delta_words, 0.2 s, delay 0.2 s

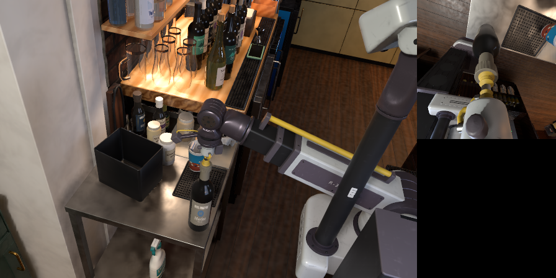R 60 753 755, 0 100 1, -26 -1 97, 0. Camera 1046, 6 65 76, 100 -9 0

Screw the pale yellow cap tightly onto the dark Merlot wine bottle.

R right 1 down 11 cw 52
